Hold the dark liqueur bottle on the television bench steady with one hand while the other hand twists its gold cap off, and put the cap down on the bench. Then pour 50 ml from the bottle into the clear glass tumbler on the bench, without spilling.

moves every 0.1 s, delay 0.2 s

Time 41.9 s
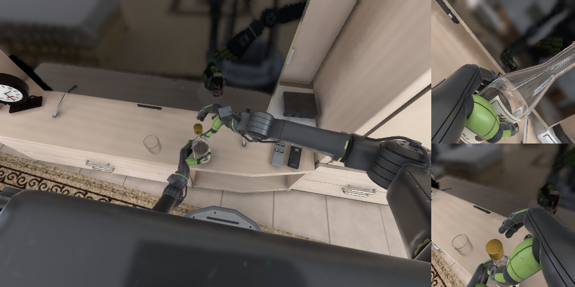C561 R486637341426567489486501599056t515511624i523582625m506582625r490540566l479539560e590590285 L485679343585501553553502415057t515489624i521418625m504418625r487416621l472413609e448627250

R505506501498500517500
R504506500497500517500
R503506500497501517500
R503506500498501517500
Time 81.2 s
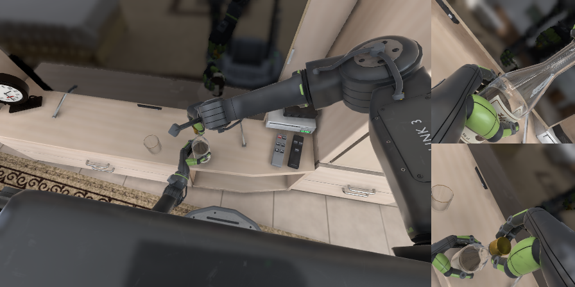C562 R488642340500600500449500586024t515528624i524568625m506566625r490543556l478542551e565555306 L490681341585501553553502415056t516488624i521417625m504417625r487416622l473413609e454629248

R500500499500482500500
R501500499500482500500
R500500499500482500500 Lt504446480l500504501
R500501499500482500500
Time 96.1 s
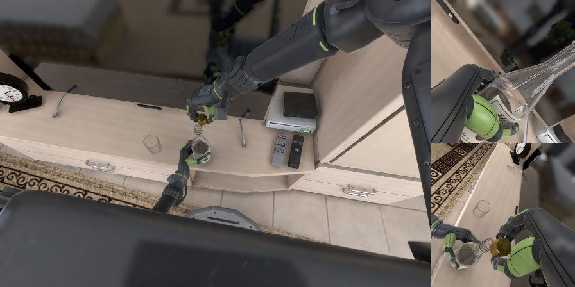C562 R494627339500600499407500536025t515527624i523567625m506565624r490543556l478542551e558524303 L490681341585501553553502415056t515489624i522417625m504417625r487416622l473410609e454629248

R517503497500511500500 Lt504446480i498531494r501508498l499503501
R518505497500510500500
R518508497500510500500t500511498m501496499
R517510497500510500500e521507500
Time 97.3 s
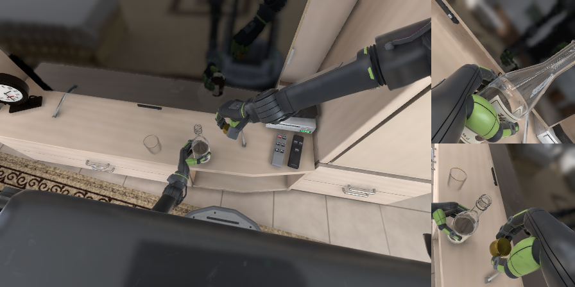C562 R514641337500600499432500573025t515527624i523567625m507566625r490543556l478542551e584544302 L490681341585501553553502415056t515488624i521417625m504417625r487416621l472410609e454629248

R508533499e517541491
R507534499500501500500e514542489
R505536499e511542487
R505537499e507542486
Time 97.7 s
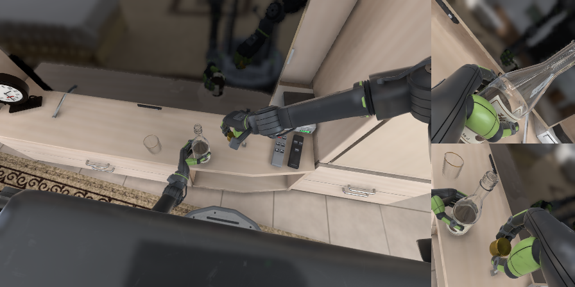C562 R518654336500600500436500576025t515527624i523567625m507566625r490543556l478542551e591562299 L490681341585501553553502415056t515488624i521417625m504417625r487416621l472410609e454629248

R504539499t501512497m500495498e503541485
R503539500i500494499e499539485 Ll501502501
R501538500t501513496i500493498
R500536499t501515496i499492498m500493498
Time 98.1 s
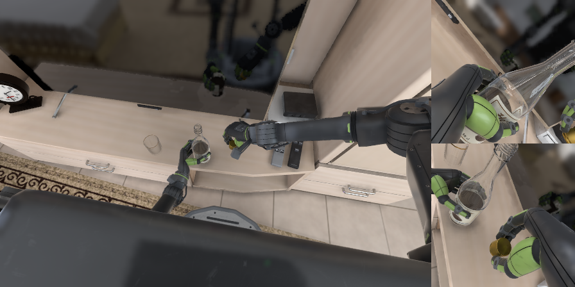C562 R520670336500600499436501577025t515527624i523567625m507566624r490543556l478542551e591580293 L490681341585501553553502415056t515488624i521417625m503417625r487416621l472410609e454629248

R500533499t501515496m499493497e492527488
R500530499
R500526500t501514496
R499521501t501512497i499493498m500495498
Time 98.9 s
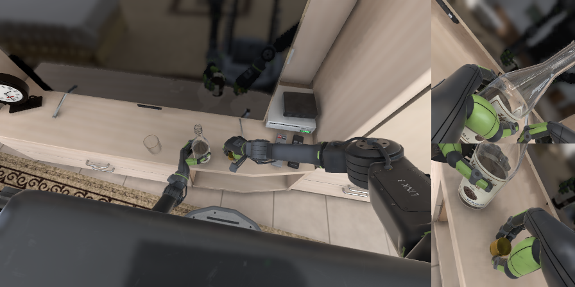C561 R515691338500600499436501577025t514527624i524567625m506566624r490543556l478542551e578595288 L485679343585501553553502415056t515488624i521417625m503417625r487416621l472411609e449627250

hold
hold
hold
R500503500
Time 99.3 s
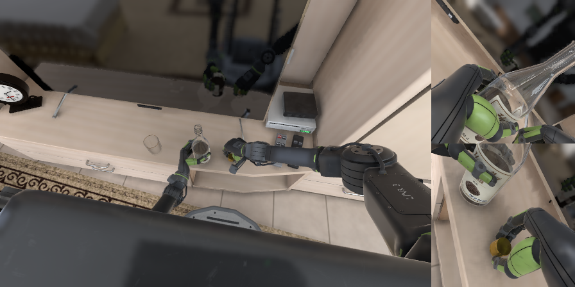C561 R515693338500600499436500577025t514527624i523567626m506566624r490543556l478542551e577596287 L485679343585501553553502415056t515488624i521417625m503417625r487416621l472411609e449627250

R500506499
R500507499
R500507500
R500506500
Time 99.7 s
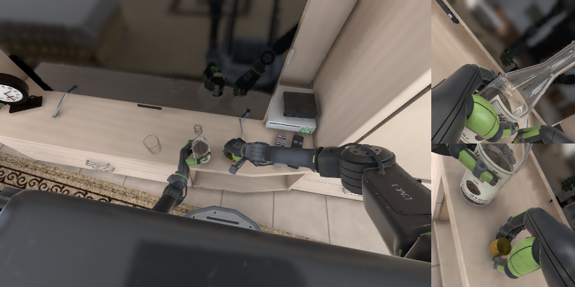C561 R515695338500600499436500577025t514527624i523567626m506566624r490543556l478542551e576597287 L485679343585501553553502415056t515488624i521417625m503417625r487416621l472411609e449627250

R500505500
hold
R499502500e502503496
R500502501
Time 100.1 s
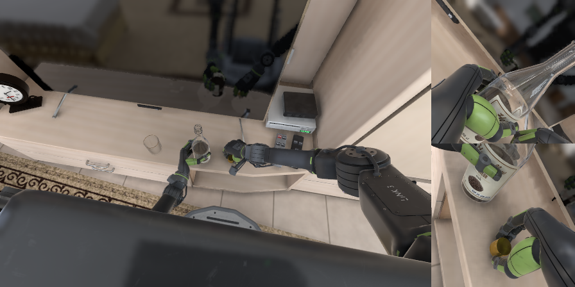C561 R515696338500600499436500577025t514527624i523567626m506566624r490543556l478542551e575598286 L485679343585501553553502415056t515488624i521417625m503417625r487416621l472411609e449627250

hold
hold
hold
hold
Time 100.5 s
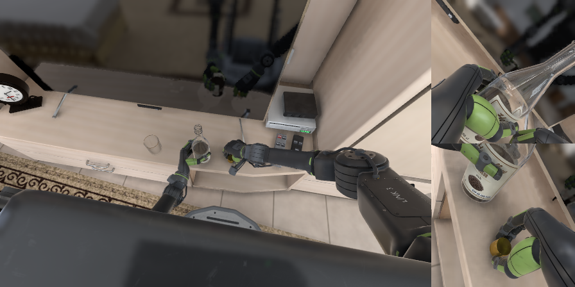C561 R515697338500600499436500577025t514527624i523567626m506566624r490543556l478542551e575599286 L485679343585501553553502415056t515488624i521417625m503417625r487416621l472411609e449627250

hold
hold
R499501500
hold
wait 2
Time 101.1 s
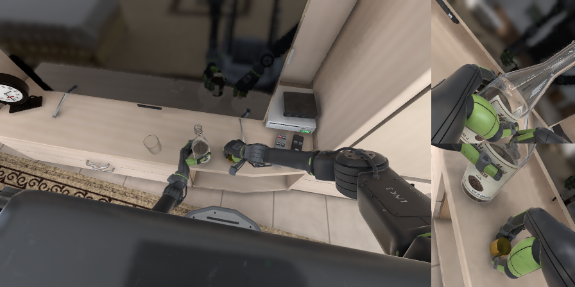C561 R514697338500600499436500577025t514527624i523567626m506566624r490543556l478542551e574599286 L485679343585501553553502415056t515488624i521417625m503417625r487416621l472411609e449627250

Rt500505499i500497499m500498499
Rt501500500i500499500m500499500
Rt500498500i500502500m500502500
Rt500496500i500505500m500504500 Lt503447480r500508500
Rt500490500i500511500m500512500r500499502l500499502
Rt500484500i500516500m500517501r500497503l500499504
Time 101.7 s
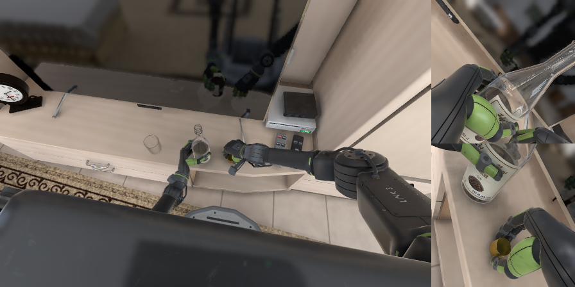C561 R514697338500600499436500577028t515525625i524568626m506567625r490543556l478542551e574599286 L485679343585501553553502415056t515488624i521417625m503417625r487416621l472411609e449627250

Rt501487500r500498506l500499503
Rr500499504l501499505
Rt500498500
Rr500500502l501499504
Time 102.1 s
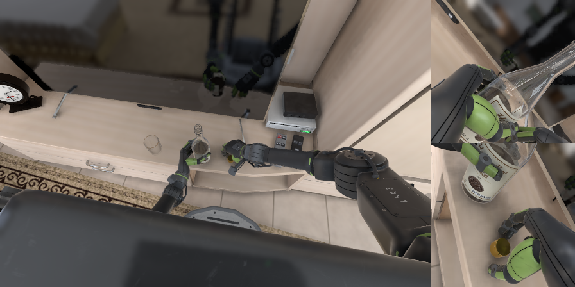C561 R514697338500600499436500577059t515510625i524584626m506584625r490540560l478540555e574599286 L485679343585501553553502415056t515488624i521417625m503417625r487416622l472410609e449627250

Rr500500502l500500502
Rr500500502
Rr500500502l500500501
Rr500500502
Rr500500502
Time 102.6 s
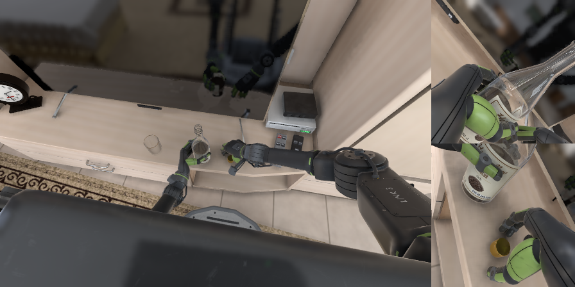C561 R514697338500600499436500577061t515509625i524585626m506584625r490540565l479539560e574599286 L485679343585501553553502415056t515488624i521417625m503417625r487416622l472410609e449627250

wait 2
R500499500
R500496500
R500492500
R500490500
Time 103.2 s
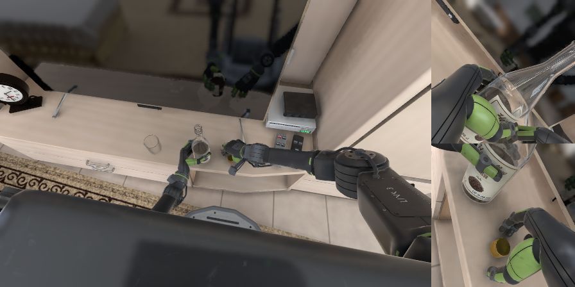C561 R514696338500600499436500577061t515509625i524585626m506584625r490540566l479539560e575599286 L485679343585501553553502415056t515488624i521417625m503417625r487416622l472410609e449627250

R500489500
R500489500
R500489500 Ll499502501
R500490500
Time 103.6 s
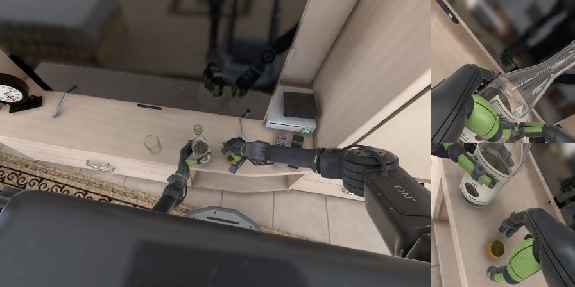C561 R514691338500600500436500577061t515509625i524585626m506584625r490540566l479539560e579596286 L485679343585501553553502415056t515488624i521417625m503417625r487416622l472410609e449627250

R501490500
R500491500
R500494500
R500498499
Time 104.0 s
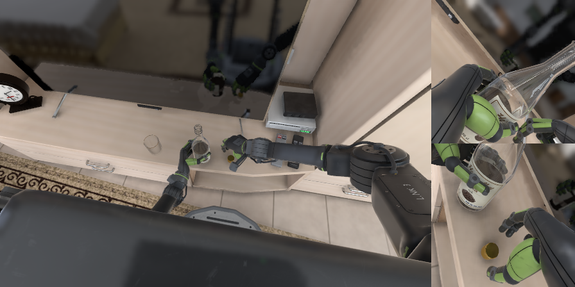C561 R514686338500600500436500577061t515509625i524585626m506584625r490540566l479539560e581594287 L485679343585501553553502415056t515488624i521417625m503417625r487416622l471410609e449627250

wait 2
R500501500
hold
L500500500
L500499500
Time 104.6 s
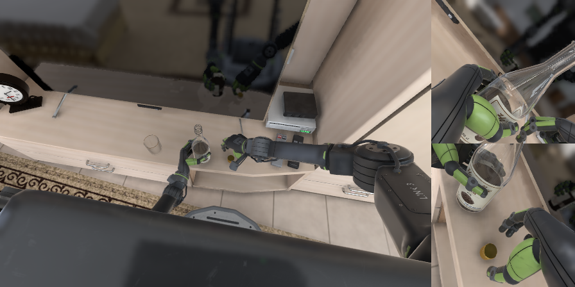C561 R514686338500600499436500577061t515509625i524585626m506584625r490540566l479539560e582594287 L485679343585501553553502415056t515488624i521417625m503417625r487416622l471410609e449627250

L500496500l501502500
L500492500
L500490500
L500490500e494500487
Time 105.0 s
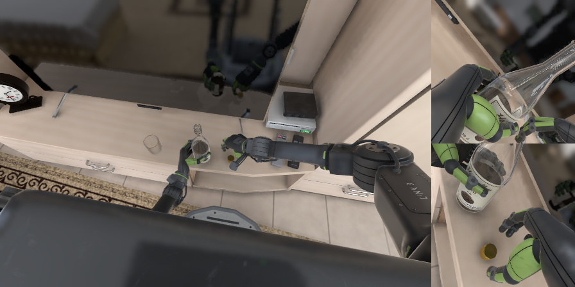C562 R520688336500600499436500577061t515509625i524585626m506584625r490540566l479539560e587596285 L490679341585501553553502415056t515489624i521417625m503417625r487416622l471410609e453629246

L500490500e494500488
L500490500e496500489
L501492500e497500491
L501494500
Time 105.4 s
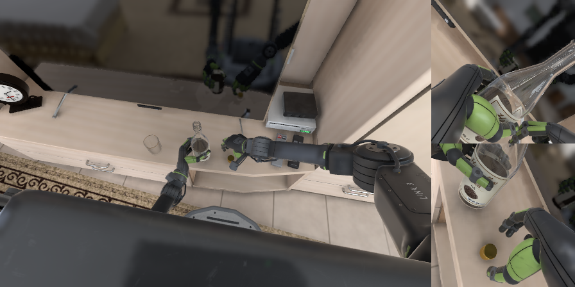C561 R514685338500600499436500577061t515509625i524585626m506584625r490540566l479539560e582594287 L485673343585501553553502415056t515489624i521417625m503417625r487416622l471410609e446627243

hold
L500499500
hold
hold
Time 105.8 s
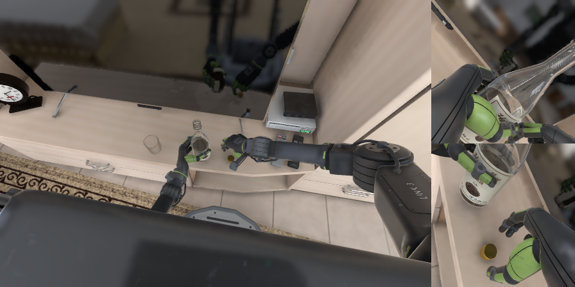C561 R514685338500600499436500577061t515509625i524585626m506584625r490540566l479539560e582594287 L485671343585501553553502415056t515489624i521417625m503417625r487416622l471410609e446627242

L500499500
L500498500
L500497500
L500496499
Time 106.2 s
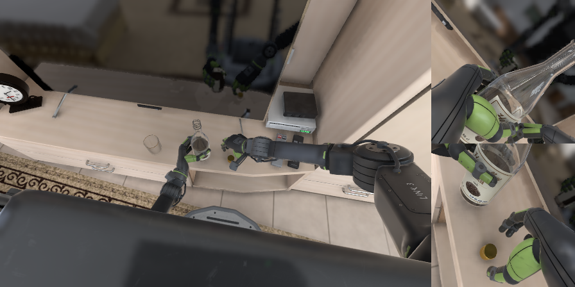C561 R514686338500600499436500577061t515509625i524585626m506584625r490540566l479539560e582594287 L485671343585501553553502415056t515489624i521417625m503417625r487416622l471410609e446627242

L499494499
L499492499
L498490499
L498489499500499500500
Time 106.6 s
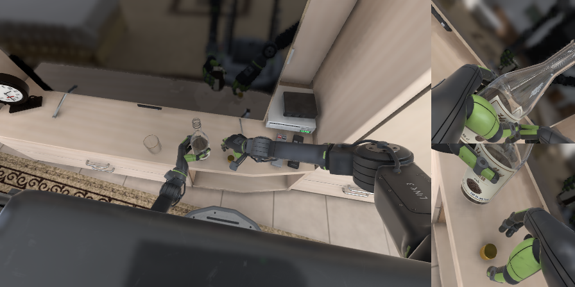C561 R514686338500600499436500577061t515509625i524585626m506584625r490540566l479539560e582594287 L484668343585501553553502415056t515489624i521417625m503417625r487416622l471410609e445627240

L497489499
L496488499
L494486500500499501500e499498488
L493486499500499502500e499498487
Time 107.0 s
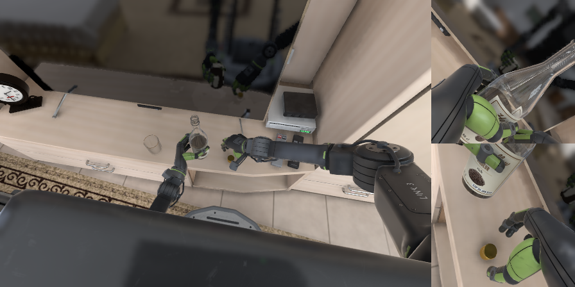C561 R515686338500600499436500577061t515509625i524585626m506584625r490540566l479539560e582594287 L483664343584501554554501416056t515489624i521417625m503417625r487416622l471410609e444626236

L491485499500499503500e496498487
L488485499500499504500e495498487
L485485499501499505500e494497488
L483486499501499506500e491497488
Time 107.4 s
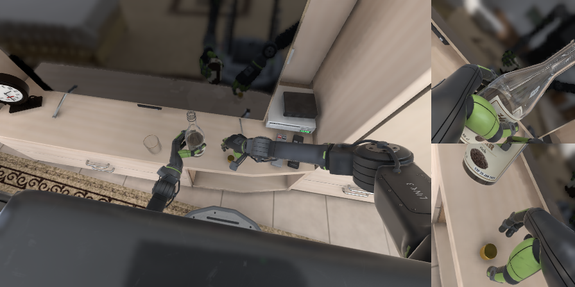C561 R514686338500600499436500577061t515509625i524585626m506584625r490540566l479539560e582594287 L479657342583505555555504417056t515489624i521417625m503417625r487416622l471410609e443625231

R500500500500501501500 L480485499500499506500
R499499500 L477486499500499507500
R499499500499501502500 L475487500500499507500t502446480l502502500
R498499500499501503500 L473490500500499507500
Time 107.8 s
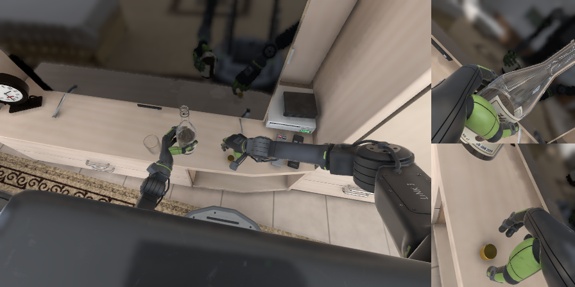C561 R514685338499600499436500577061t515509625i524585626m506584625r490540566l479539560e582594287 L471651342582512556555509417056t515489624i521417625m503417625r487416622l471410609e437624226

R497498500499502503500 L471491500500499508500
R496497499499503504500 L470492500500498508500
R496497499499503505500 L469493500501498508500
R495497499498503505500 L469495500500499509500
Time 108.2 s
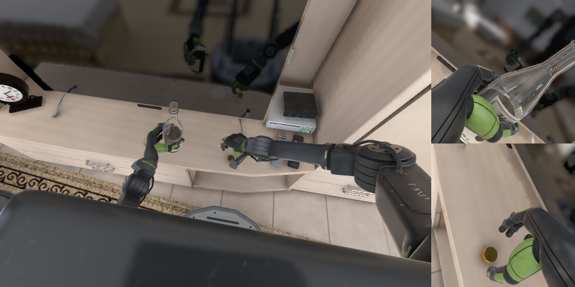C561 R513684338494600498439498579061t515509625i524585626m506584625r490540566l479539560e583594286 L458648342579521558556515418056t515489624i521417625m503417625r487416622l472410609e428621224

R494496499498504506500 L468497500500499509500
R493495499498505507500 L467498500500499509500e484493498
R493496499497505507500 L467500500500499509500e486494499
R491496499497505507500 L467500501500498509500e482493500
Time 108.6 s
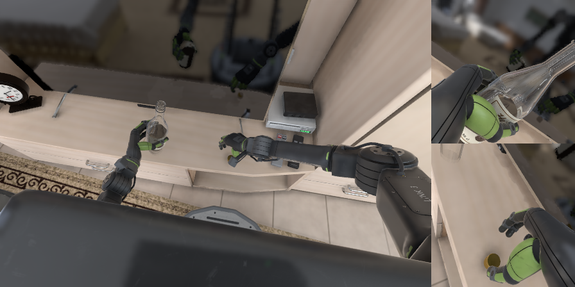C561 R510682337485599495444496583061t515509625i524585626m506584625r490540566l479539560e584595285 L444647342575531559555522419056t515489624i521417625m503417625r487416622l472410609e420619223

R490497498497505508500 L467502501499498509500
R490497497498505508500 L468503501499499509500
R489497499498505508500 L469505501500499509500
R488498498497505508500 L470507501500499510500
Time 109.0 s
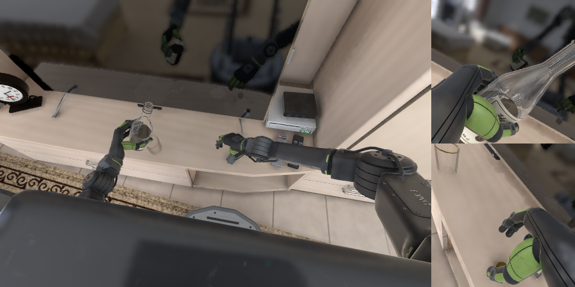C561 R506680337474596493451493587061t515509625i524585626m506585625r490540566l479539560e584597283 L430648343569540560553528420056t515489624i521417625m503417625r487416622l472410609e413616223

R488499499497505508500 L470507501499498510500
R488500498497505507500 L470507501499498509500
R488500498498505507500 L472508501499499509500
R487501498498505508500 L473509502500499510500e491497507
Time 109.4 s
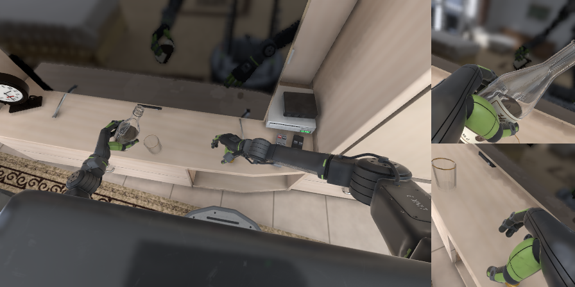C561 R500678336463592491458492590061t515509625i524585626m506585625r490540566l479539560e582601281 L417651343562549561550535421056t515489624i521418625m503417625r487416622l472410609e410615225

R487501498497505508500 L475511502499499510500e493498507
R487500499497505508500 L475512502499498510500e494499507
R487501499497505508500 L477512502499498510500e495500507
R487502498498505508500e492514487 L478512501499498510500e497501507
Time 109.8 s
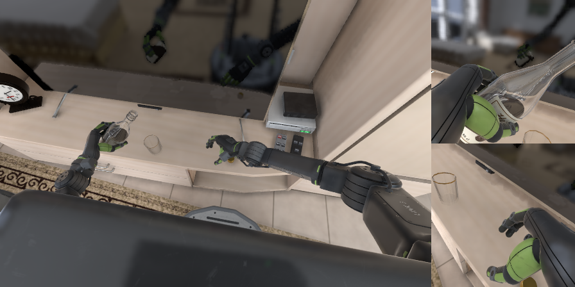C561 R494678335452587490466492594061t515509625i524585626m506585625r490540566l479539560e580605278 L406657344553558562546541421056t515489624i521418625m503417625r487416622l472410609e408615228

R486502498498506508500e490515486 L481513501499499510500e499502508
R487503499497506507500e489512489 L483515501499499510500e500502508
R486502499497505507500e488511490 L485514501499499510500e501502508
R486503499498505508500e487512489 L486514501499499510500e502503508
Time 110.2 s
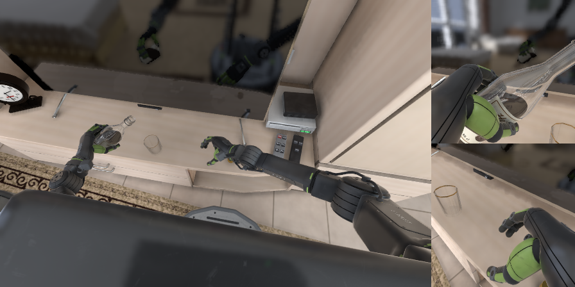C561 R488678335442581491475492596061t515509625i524585626m506585625r490540566l479539560e575610273 L397663345544565562542546422056t515489624i521418625m503417625r487416622l472410609e409617232

R487504499498505508500e487511490 L488514501499499510500e502503507
R487504500497505508500 L490514500499498509500i501530494l500502501e503503507
R487504500497505508500 L493513500499498508500e504503506
R487505500498505507500 L494513500499499508500e504503506
